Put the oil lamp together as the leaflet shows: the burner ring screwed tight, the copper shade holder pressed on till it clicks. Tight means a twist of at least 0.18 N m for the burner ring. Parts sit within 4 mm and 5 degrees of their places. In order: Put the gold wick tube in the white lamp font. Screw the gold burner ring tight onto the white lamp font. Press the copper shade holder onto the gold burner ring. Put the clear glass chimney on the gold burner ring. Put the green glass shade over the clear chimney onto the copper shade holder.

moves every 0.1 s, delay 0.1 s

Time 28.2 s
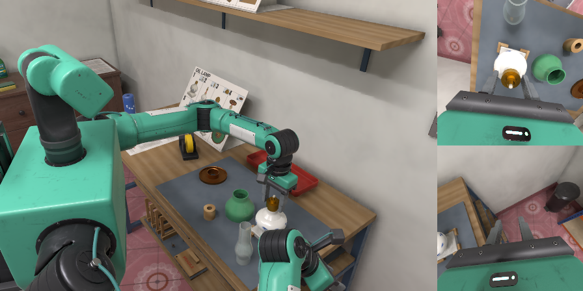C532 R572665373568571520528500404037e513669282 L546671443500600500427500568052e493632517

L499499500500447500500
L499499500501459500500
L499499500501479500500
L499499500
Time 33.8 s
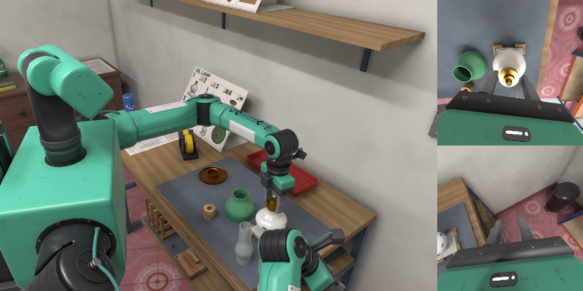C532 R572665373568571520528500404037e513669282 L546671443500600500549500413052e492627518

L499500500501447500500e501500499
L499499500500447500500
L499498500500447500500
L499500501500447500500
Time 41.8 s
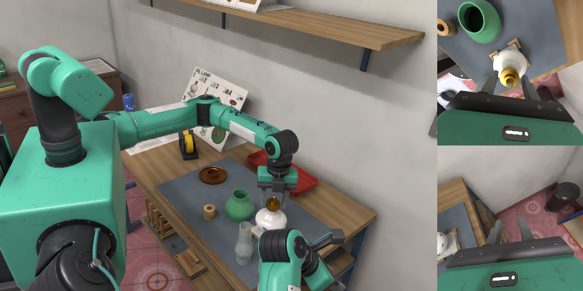C532 R572665373568571520528500404037e513669282 L546672443500600500600500503052e493628518

L499499501501447500500
L499499500501447500500
L499499500500447500500e501503498
L499499500500447500500
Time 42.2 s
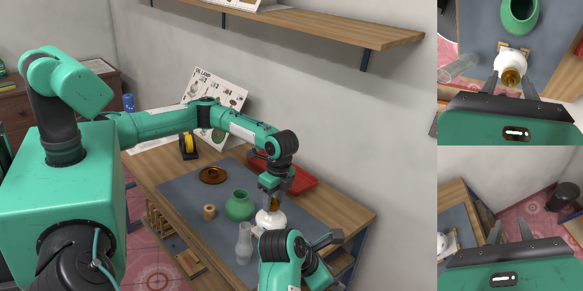C532 R572665373568571520528500404037e513669282 L546672443500600500568500573052e493630518

L499499501500446500500
L499500500500447499500e500501500
L499499500500447499500
L499499500500447500500
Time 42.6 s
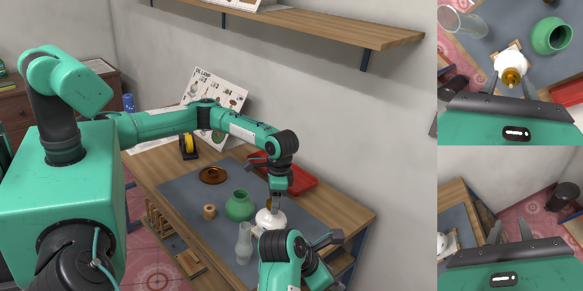C532 R572665373568571520528500404037e513669282 L546672443500600500497500600052e493631518

L498499500500447500500
L499499501500447500500
L499499501500447500500
L499500500500447500500e502502497
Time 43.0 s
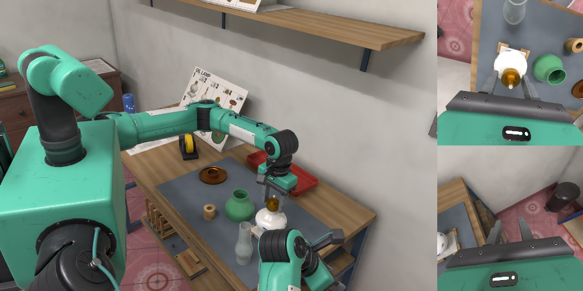C532 R572665373568571520528500404037e513669282 L546672443500600500427500568052e493633517

L499500500501447500500
L499499500501459500500
L499499500500479500500
hold
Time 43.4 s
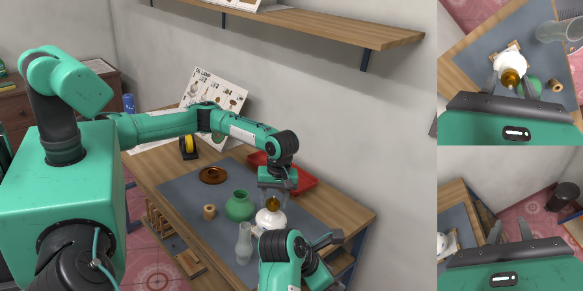C532 R572665373568571520528500404037e513669282 L546672442500600500400500503052e493634517

hold
L498499501500501499485
hold
L499499500500500500500
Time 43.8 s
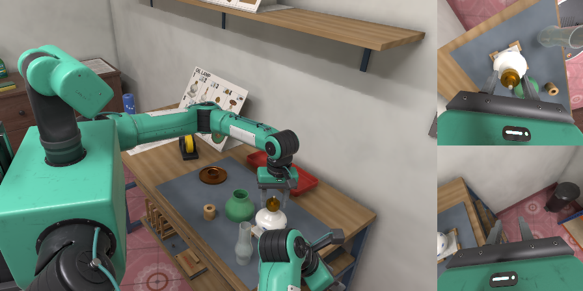C532 R572665373568571520528500404037e513669282 L546672443500600500400500498051e493634517

hold
L499499500500504500500
L499499500500522500497
L499499500500541500500
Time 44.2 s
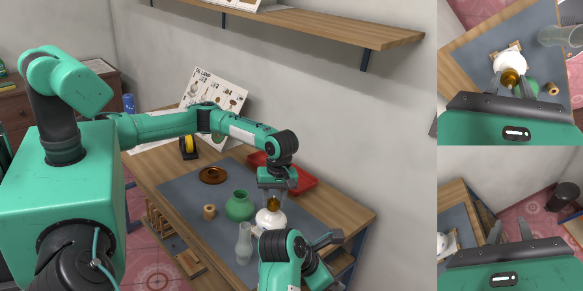C532 R572665373568571520528500404037e513669282 L546672443500600500400500500040e493634517

L499499500500551500500e501495500
L499499500499553500497
L500499500499553500497
L500499500500553500500
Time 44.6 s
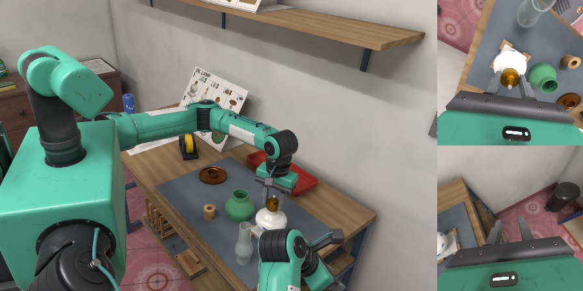C532 R572665373568571520528500404037e513669282 L546672443500600500423500563040e493633518

L500499499500554500500e502495498
L500499499500554500500
L500499500499554500500
L500500500499553500500
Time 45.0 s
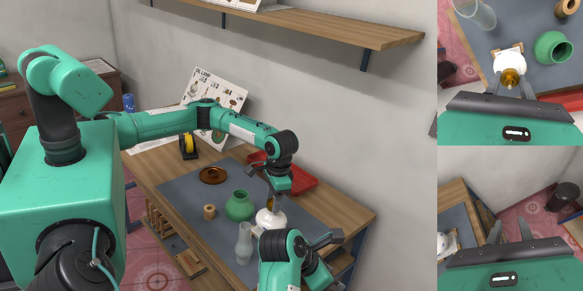C532 R572665373568571520528500404037e513669282 L546672443500600501490499600040e493631517

L500500499499553500500e500495501
L500500499499553500500
L500500499499553500500
L500500499499553500500
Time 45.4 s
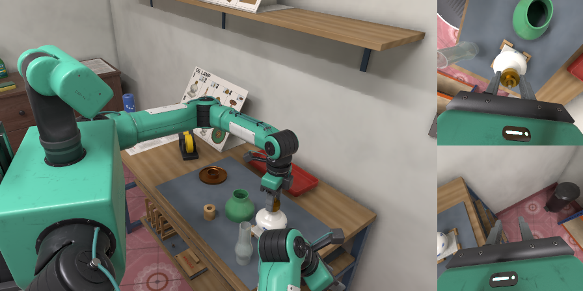C532 R572665373568571520528500404037e513669282 L546672443500600501563500578040e493629518

L500500498499553500500
L499500498499554500500e501498499
L499500498499554500500
L499500498499554500500
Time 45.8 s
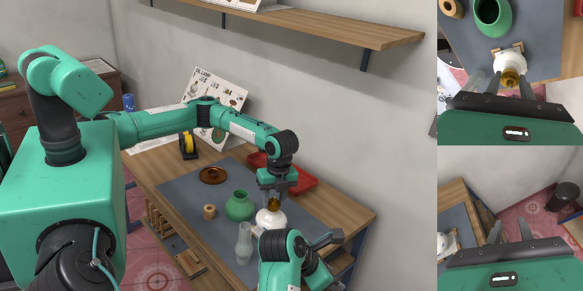C532 R572665373568571520528500404037e513669282 L546672443500600500599500510040e493629518

L499500498499553500500
L498500498499553500500e501497499
L498500498499553500497
L498500498499554500500
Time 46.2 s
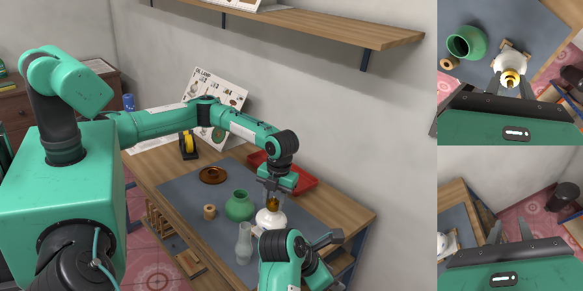C532 R572665373568571520528500404037e513669282 L547672443500600500578500437040e493628518

L498499498499554500500
L498499498500554500500e501498499
L498499498500554500500
L498499499499553500500
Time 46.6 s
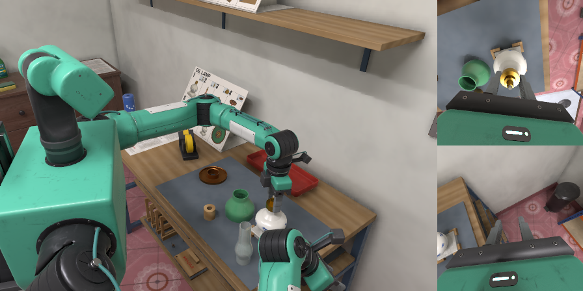C532 R572665373568571520528500404037e513669282 L547672443500600500510500400040e492627518

L498499499499553501500
L498499499499549501500e501498499
L498499499500531500500
L498499499500512500500
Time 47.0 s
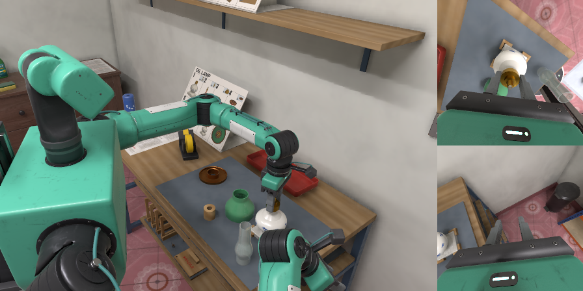C532 R572665373568571520528500404037e513669282 L547672443500600500439500421040e493626518

hold
hold
L498499500500500500514
L498499500500500500512
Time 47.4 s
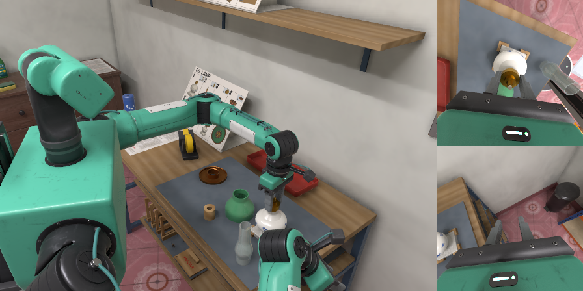C532 R572665373568571520528500404037e513669282 L546672443500600500431500428040e493626518

hold
hold
L500500500500496500500
L499499500500478500500
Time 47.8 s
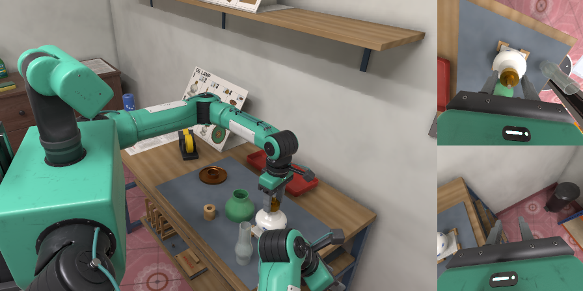C532 R572665372568571520528500404037e513669282 L546672443500600500431500428052e492626518

L499499500500459500500
L499499501500449500500
L499499500500447500500e500501500
L499499500500447499500
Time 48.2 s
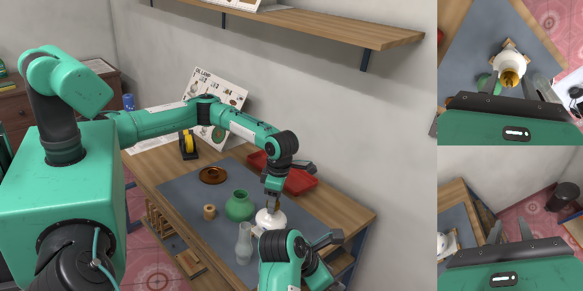C532 R572665373568571520528500404037e513669282 L546672443500600500474500403052e493627518

L499499500500451499500
L499499500500469500500
hold
L498500500500498500500
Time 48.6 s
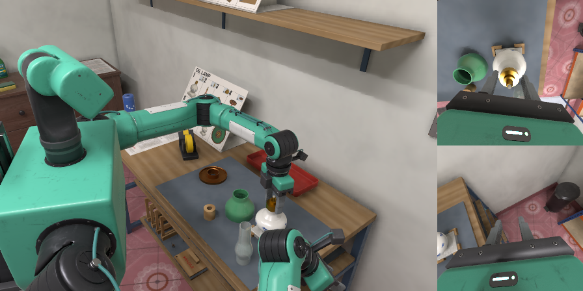C532 R572665373568571520528500404037e513669282 L546672443500600500538500408052e492628518

hold
hold
L499499500500500500485
hold
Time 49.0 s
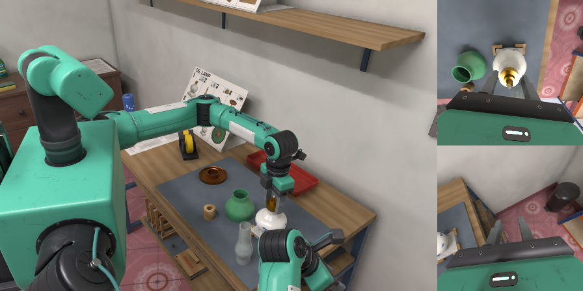C532 R572665373568571520528500404037e513669282 L546672443500600500540500408052e492628518

hold
hold
L499499500500504500500
L499499500500520500496
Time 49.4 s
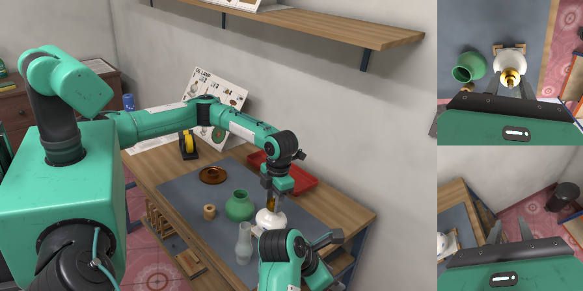C532 R572665373568571520528500404037e513669282 L546672443500600500540500408041e492628518

L499499500500537500500e501497499
L500499499500546500500
L499499499499545500500
L499499499499529500507
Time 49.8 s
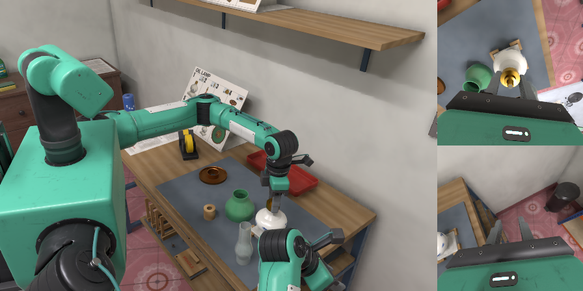C532 R572665373568571520528500404037e513669282 L546672443500600500497500400040e493627518

L499499499500511500505
L499499499
hold
hold
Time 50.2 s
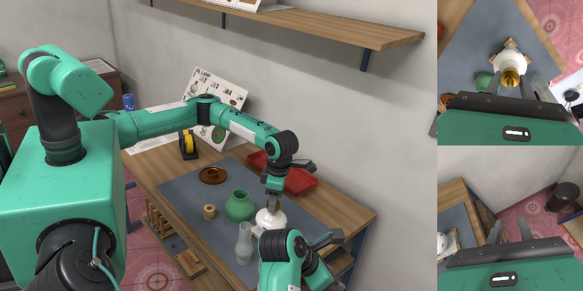C532 R572665373568571520528500404037e513669282 L546672443500600500471500404041e493627518

hold
L499499499500501499531
hold
hold
hold
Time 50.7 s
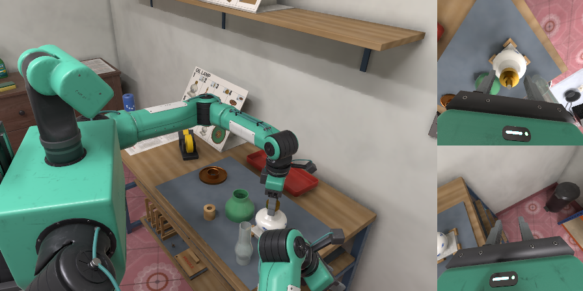C532 R572665372568571520528500404037e513669282 L546672442500600500470501404072e493627518

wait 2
L499496501
L499492500
L498485501499499500500
L496478502
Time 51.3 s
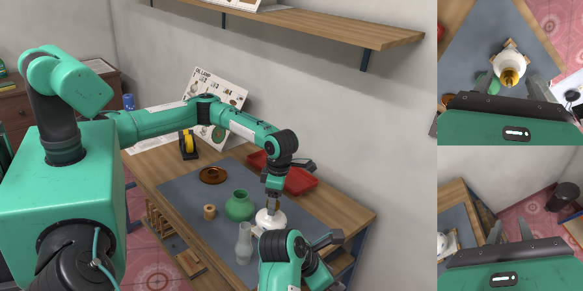C532 R572665373568571520528500404037e513669282 L546671443500600500471500404072e493626518

L490478506500497500500
L481482510501494500500e491490511
L471491516500491500500e483494519
L462501521500489500500
